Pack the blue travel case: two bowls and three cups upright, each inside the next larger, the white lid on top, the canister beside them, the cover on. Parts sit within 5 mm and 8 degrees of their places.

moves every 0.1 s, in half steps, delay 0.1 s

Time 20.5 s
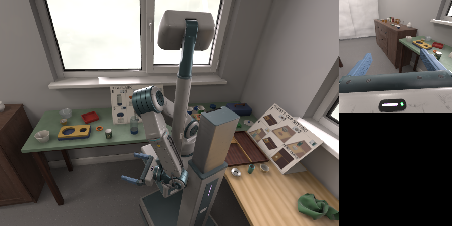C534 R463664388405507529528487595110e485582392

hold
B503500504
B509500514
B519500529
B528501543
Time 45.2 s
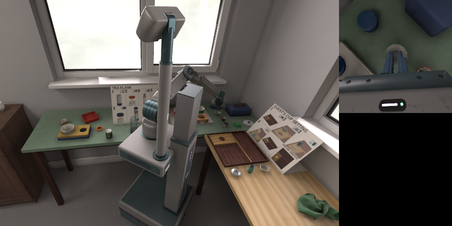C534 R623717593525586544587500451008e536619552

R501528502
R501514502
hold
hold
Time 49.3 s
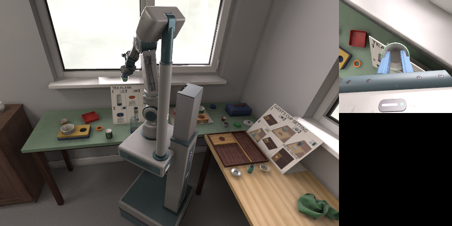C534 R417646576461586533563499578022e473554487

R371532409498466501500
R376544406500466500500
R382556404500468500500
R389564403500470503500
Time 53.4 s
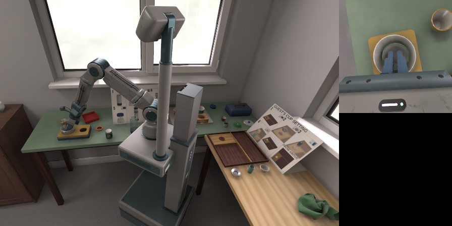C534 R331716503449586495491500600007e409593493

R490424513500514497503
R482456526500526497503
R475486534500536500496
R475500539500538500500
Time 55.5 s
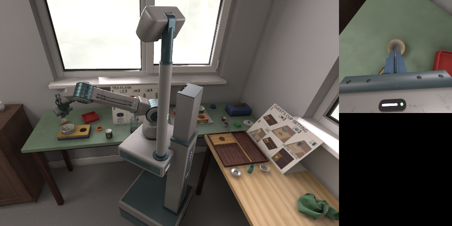C534 R313708527459585532560500580003e397616460

R482560513
R490550507
R496538505
R500520503
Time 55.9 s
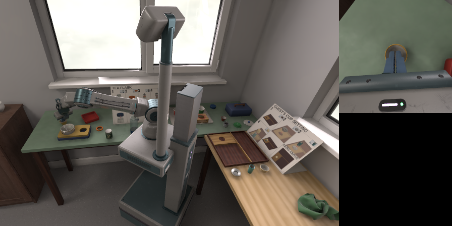C534 R309720531459586531560500580003e393627465

hold
hold
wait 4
R502500499
hold
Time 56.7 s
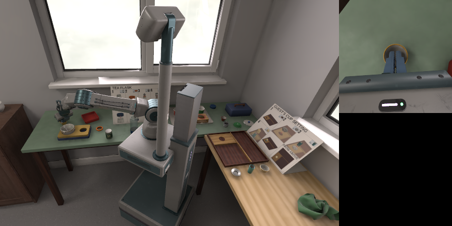C534 R309723531459586531560500580003e393629466

hold
hold
R500500500500500500512
hold
hold
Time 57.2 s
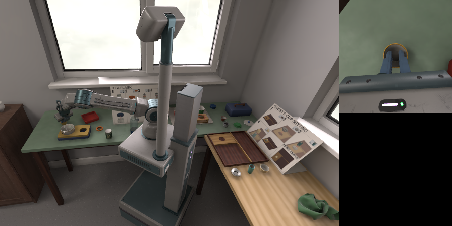C534 R309723531459586531560500580014e393628466

hold
R500488500500500500507
R500466500
R502440499
R506420495500498500500
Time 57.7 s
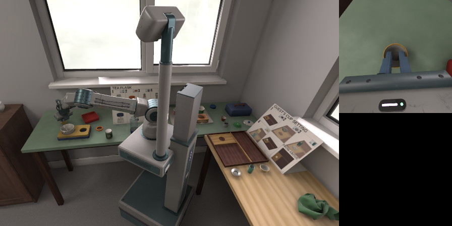C534 R308720531459586531560500580016e393626465

R518412484499492498500
R533418467499482498500
R545436453500476500500
R555462441500470500500
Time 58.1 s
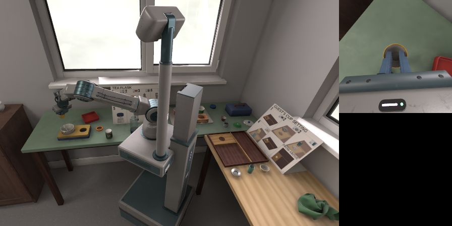C534 R312702527457586528555500584016e399611462

R561482434500466500500
R563494435499466498500
R563504435497468500500
R561510434498470501500e549436571
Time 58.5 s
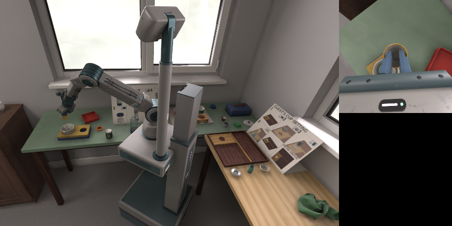C534 R325697514451586517533500594016e410591465

R549516448500476500500e537456575
R531524469500486500500e517484562
R515526484e503500540
R508514494
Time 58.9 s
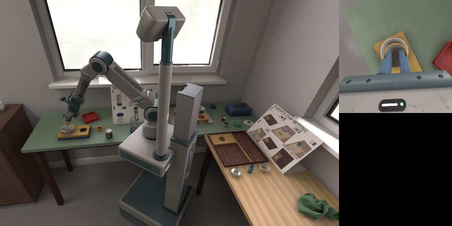C534 R335700503449585509517500598016e418581480

hold
hold
hold
hold
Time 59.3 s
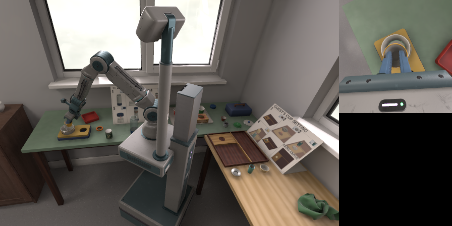C534 R337702502449586509517500599016e418581482

R487516502
R475532504
R475546504
R484548505
